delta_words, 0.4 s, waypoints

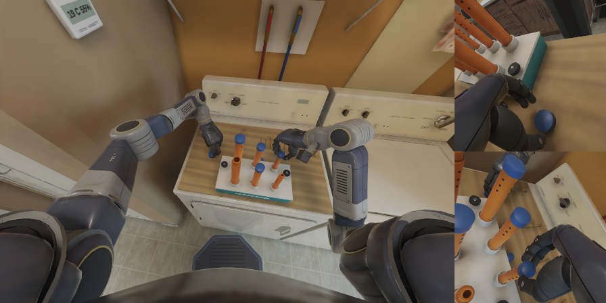R 202 469 316, 0 100 1, -58 0 82, 20, tips 15 28 124, 23 63 126, 6 63 125, -10 43 56, -22 42 51. L -76 594 429, 0 100 0, -58 0 82, 47, tips 15 -16 125, 23 -78 126, 6 -78 125, -10 -41 66, -21 -39 59. Base. Head 0 55. Camera 1569, 0 82 57, 100 0 0

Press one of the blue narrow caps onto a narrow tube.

R left 3 up 25 away 6 ccw 4 open 13t500493500i500508500m500508500r500498504l500499504 L right 1 down 31 tipaway 0 open 1t500500500i500500500m500500500r500500500l499500500 B500500500 E499500
